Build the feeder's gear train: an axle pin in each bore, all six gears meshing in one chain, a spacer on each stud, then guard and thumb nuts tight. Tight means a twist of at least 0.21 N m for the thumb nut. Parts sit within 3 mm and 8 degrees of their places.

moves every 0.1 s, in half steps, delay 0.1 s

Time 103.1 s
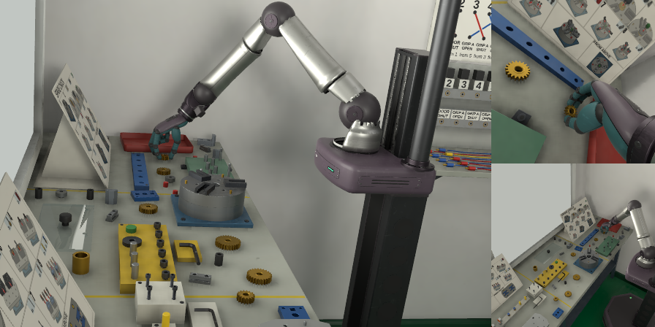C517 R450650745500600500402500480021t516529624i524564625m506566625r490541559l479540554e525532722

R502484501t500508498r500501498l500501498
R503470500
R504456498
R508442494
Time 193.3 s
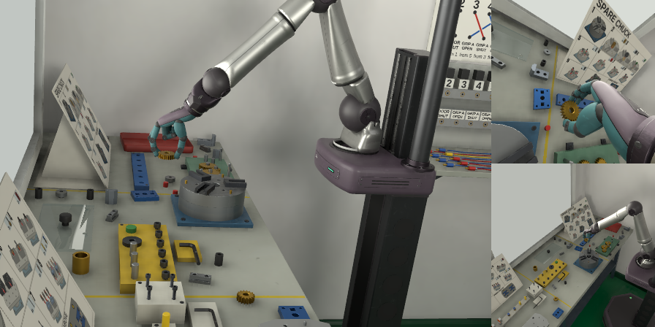C517 R459625672500600500402500521039t515521624i523575625m507575625r489542556l478542551e547510681

R527502587500494500500
R532502584
R539502582500496500500
R543502580
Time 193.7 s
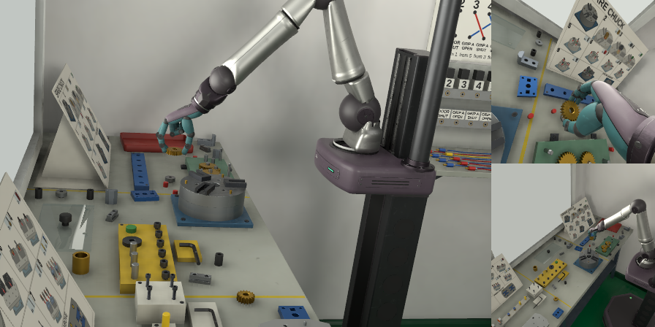C517 R463626686500600500402500518039t515521624i523575625m507575625r489542556l478542551e549508687

R547502578
R547502578500498500500
R550504578
R551504576
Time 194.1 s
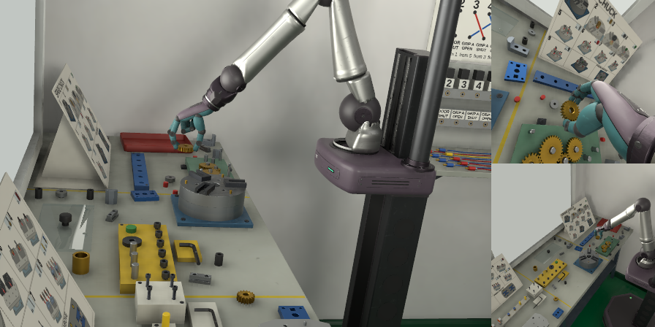C517 R471626700500600500401500516039t515521624i523575625m507575625r489542556l478542551e554506694

R551504576
R551504573500498500500e523492538
R551504573e524494540
R551506573e524496540
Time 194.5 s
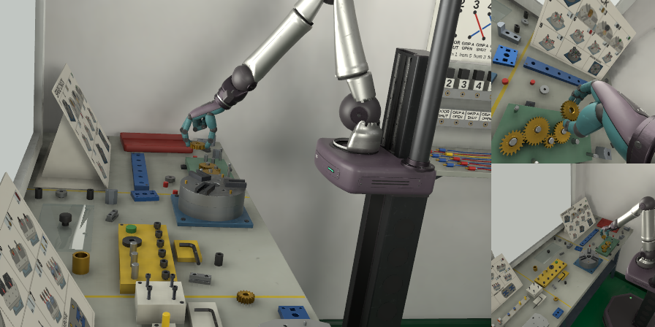C517 R479627712500600500401500516039t515521624i523575625m507575625r489542556l478542551e558504701

R551510573e521498541
R549516569e508502528
R546526561e492506516
R536536545
